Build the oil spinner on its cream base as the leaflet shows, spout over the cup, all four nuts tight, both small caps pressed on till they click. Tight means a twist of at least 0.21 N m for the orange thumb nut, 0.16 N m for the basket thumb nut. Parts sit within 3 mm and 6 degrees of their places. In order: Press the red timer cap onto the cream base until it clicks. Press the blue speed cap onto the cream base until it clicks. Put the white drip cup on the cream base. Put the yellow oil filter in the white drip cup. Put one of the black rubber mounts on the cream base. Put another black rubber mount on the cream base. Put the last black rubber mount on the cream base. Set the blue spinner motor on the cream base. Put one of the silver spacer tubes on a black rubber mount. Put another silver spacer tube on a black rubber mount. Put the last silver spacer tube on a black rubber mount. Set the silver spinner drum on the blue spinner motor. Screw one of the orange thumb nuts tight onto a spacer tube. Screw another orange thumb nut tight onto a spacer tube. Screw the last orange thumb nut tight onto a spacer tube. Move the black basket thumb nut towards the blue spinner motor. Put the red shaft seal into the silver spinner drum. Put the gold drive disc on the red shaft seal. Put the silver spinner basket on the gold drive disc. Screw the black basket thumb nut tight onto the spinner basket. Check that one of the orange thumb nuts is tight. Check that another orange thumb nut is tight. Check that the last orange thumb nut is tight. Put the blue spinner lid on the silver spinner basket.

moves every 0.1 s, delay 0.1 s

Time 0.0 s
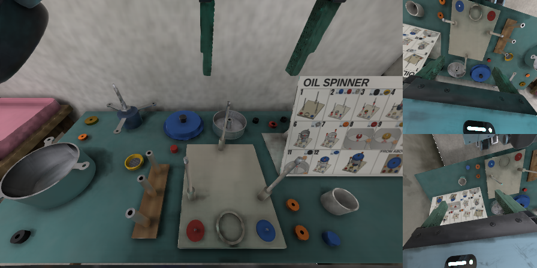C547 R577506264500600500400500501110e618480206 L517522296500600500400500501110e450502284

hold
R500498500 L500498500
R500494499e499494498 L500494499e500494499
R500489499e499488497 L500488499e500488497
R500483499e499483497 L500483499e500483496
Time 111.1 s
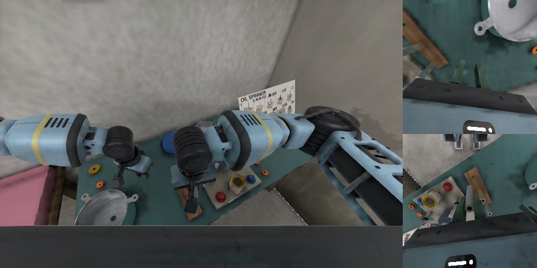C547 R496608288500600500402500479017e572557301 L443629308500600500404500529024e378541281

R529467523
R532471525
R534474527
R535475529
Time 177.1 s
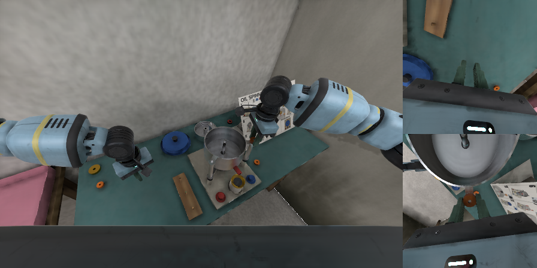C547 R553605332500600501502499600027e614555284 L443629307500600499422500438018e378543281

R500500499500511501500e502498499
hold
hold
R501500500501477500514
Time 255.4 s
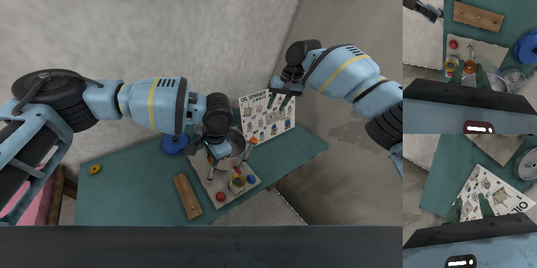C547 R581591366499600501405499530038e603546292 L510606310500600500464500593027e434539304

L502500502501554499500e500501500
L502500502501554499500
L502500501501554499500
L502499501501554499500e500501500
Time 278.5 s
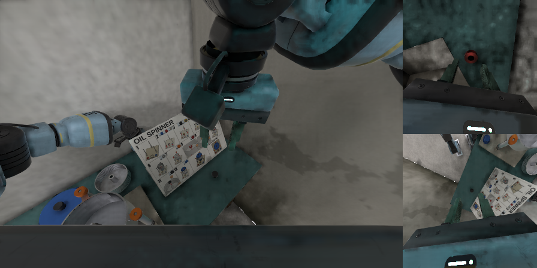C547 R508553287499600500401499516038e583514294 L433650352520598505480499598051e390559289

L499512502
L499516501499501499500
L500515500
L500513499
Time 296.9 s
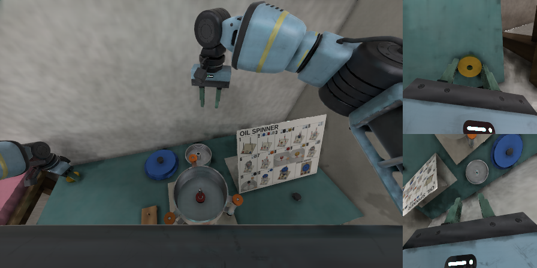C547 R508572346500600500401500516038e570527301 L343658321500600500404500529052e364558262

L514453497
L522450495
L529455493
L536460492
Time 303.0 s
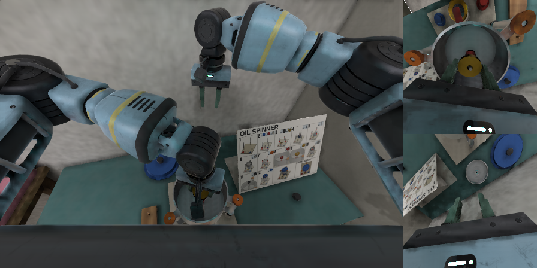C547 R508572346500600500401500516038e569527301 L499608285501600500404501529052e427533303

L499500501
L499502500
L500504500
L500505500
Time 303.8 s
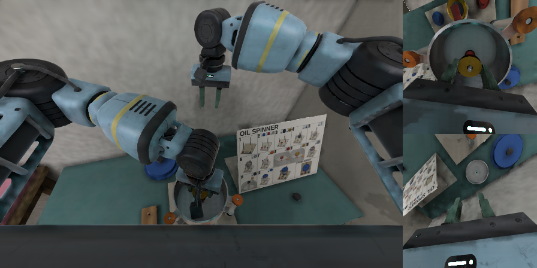C547 R508572346500600500401500516038e569527301 L499611285501600500404501529052e427535303

hold
L501500500
L501506500
L500514500
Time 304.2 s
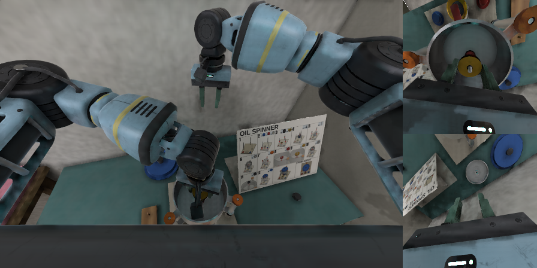C547 R508572346500600500401500516038e570527301 L499611286501600500404500529052e427535304

L499521500
L499523500
L500519500
L500512500
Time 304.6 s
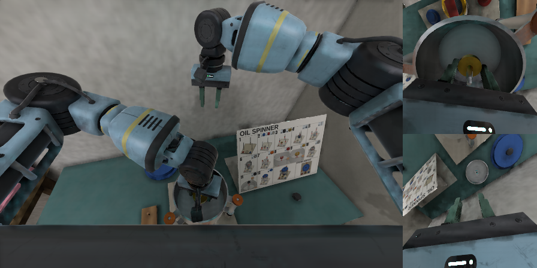C547 R508572346500600500401500516038e569527301 L499621286501600500404500529052e428540304

L499506500
L499503500501500501514
L500501500500500501512
L500500500500500500500
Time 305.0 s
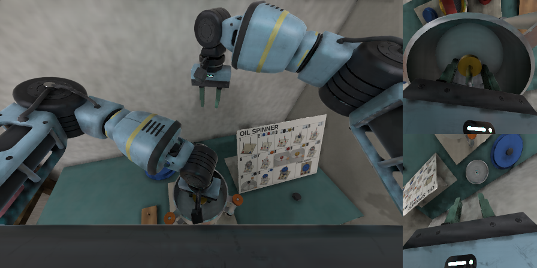C547 R508572346500600500401500516038e569527301 L499623286500600501404500529061e429543304

hold
hold
hold
R511499497 L500493500e500492500
R524499493500499500500 L500485500
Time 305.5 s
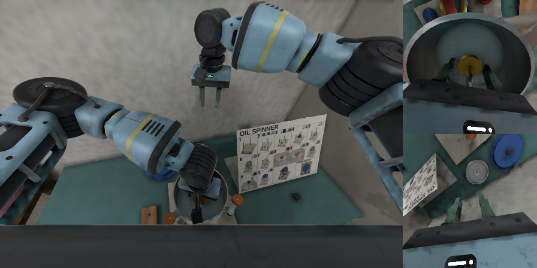C547 R508572346500600500401500516038e569527301 L499623286500600501404500529064e429543304

R536499491 L501477499
R544500489500499500500 L501473499
R547502487500499500500e546501487 L500471501
R546504486500499500500e545501484 L500470502
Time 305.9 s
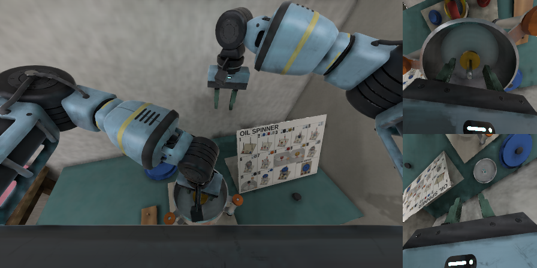C547 R522572342500600500401500515038e585528298 L499614285500600501404500529064e427536304

R546504487499498500500e543504482 L501467506500499500500
R548506487e542507480 L500466512500498500500
R547506486500499500500e540506478 L499471529499497500500
R546507486500499500500e538507476 L498480545499496500478
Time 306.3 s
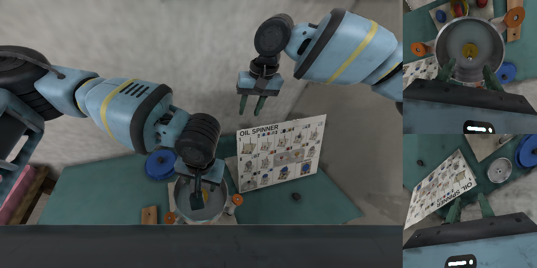C547 R543574336500600500401500512038e604530290 L499600288501600501404500528064e425528302

R546509488e535508475 L497491553500495500500
R546511488499499500500 L497500555500495501500
R545516487500498499500 L498510556500496501500
R543518488 L499517555501496500500e509514504
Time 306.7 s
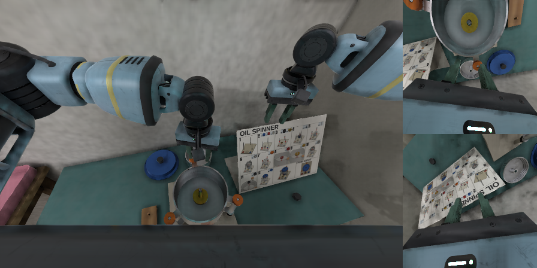C547 R563578329499600500401499511038e620533278 L498595310500600500402500521042e422529302

R535522490500499500500 L498526551501495500500e512517504
R525524492 L497532547501495500500e515521505
R514520495 L497538541500496500500e514525504
R506514498 L497544535501496500500e515528504
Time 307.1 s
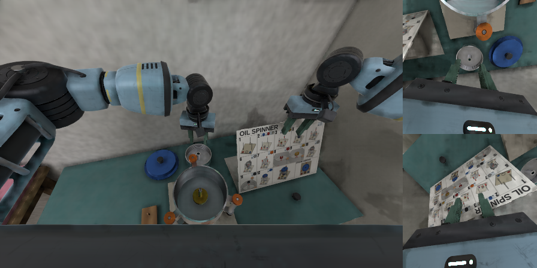C547 R579587325500600501400500509038e630539267 L498605333500600500401500514042e427536304

R501506500 L499548528501495500500e516530502
R500502500 L500551521501495500500e517532500
R500500500500499500500 L500549514501496500500e515530498
L500545507501497500500e512527498
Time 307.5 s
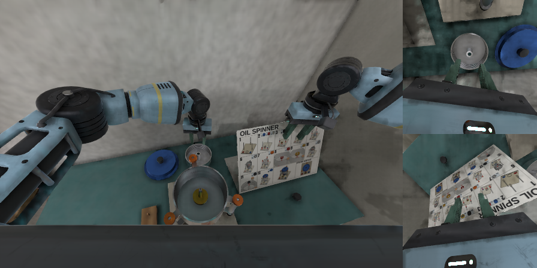C547 R580591324500600500400500509038e631540266 L497625345500600499400500507042e435549305

L501535502501498500500e509521498
L501523500e505513498
L500511500501499500500
R500500500 L501506499
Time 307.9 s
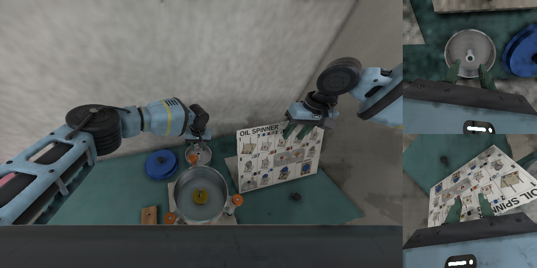C547 R580591324500600500400500508038e631540266 L497640348500600500400500504042e439558304

hold
hold
hold
L499506500
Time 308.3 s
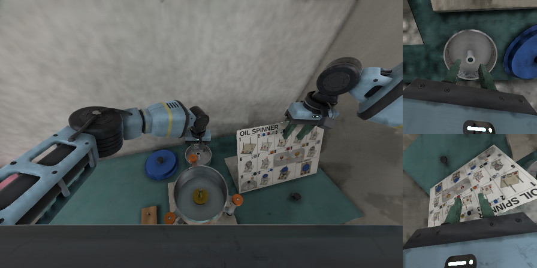C547 R580591324500600500400500508038e631540266 L497641347500600500400500503042e439559303

L499512499
L500519498
L501523498
L501523498499500500500
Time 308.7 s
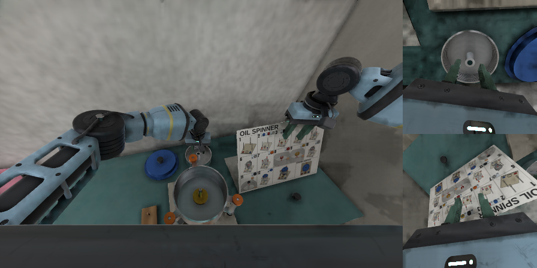C547 R580591324500600500400500508038e631540266 L497646347500600500400500503042e440562303

L500518500
L501512500
L500508500
L500504500
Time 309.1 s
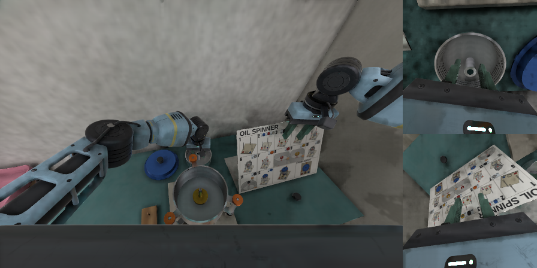C547 R580591324500600500400500508038e631540266 L497654346500600499400500503042e443568301

hold
L500500500
L500500500500500500460
hold
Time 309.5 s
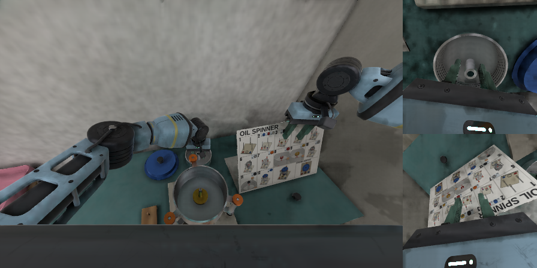C547 R580591324500600500400500508038e631540266 L497655347500600499400500503042e443569301

hold
hold
hold
hold
R508502491500499500511 L500493500
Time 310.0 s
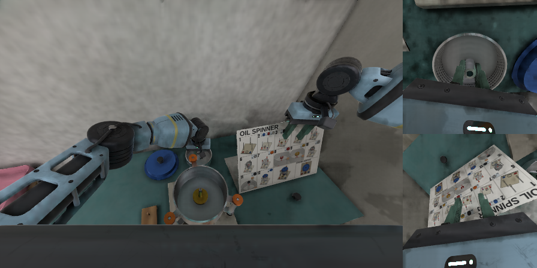C547 R580591324500600500400500508038e631540266 L497655347500600499400500503022e443569301

R517506481500497500500 L500484500
R525512471500495500500 L501467501e491477506
R530519465500494500500 L502454500e489469507
R530527466500494500500 L503447498e488467506
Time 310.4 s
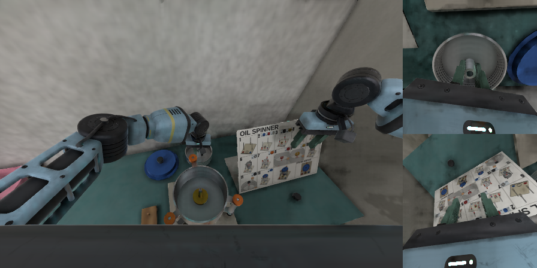C547 R589595315500600500400500503049e637542257 L497645347500600500400500503022e441564302

R527533469499494500500 L504447496500500500500e489468504
R523539474499494500500 L506447494e492469503
R519544479500494500500 L508447491e494469501
R515547482500493500500 L511449486e497470500
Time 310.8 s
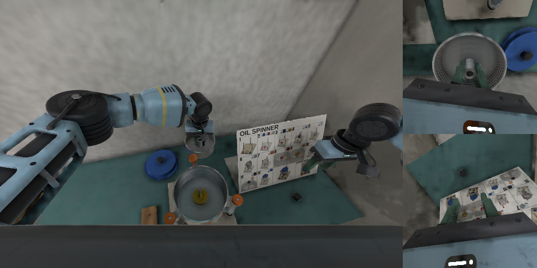C547 R600611302500600500400500493049e643546240 L499622344500600500400500503022e436550305

R513547486500493500500 L514449482e500470499
R509550489500494500500 L515453477e501472498
R506550492500494499500 L516456474e502474497
R503545494500495499500 L515461468e501476496
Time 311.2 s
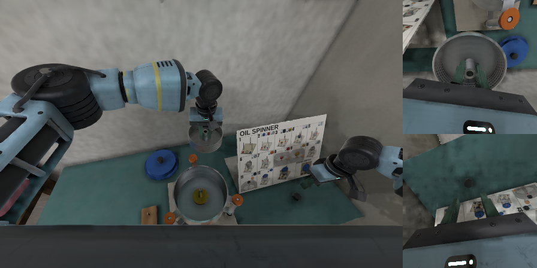C547 R604632296500600499401500483049e644550235 L505601335500600500400500503022e435537304

R501538496500496500500 L513466463e500478496
R500527498501497500500 L509472457e497480496
R499516500501498500500 L505480453e494483496
R499507501 L498487450e490486496
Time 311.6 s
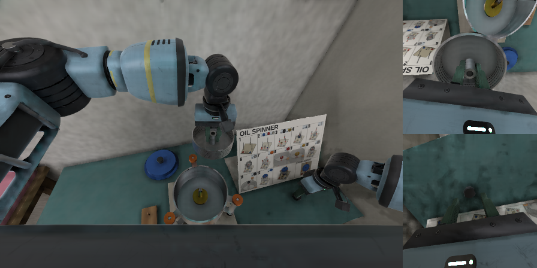C547 R605647295500600500403500478049e643553239 L510587318500600500400500503022e435527303

L491496449e487491497
L485505450e484493497
L481512454
L480518462
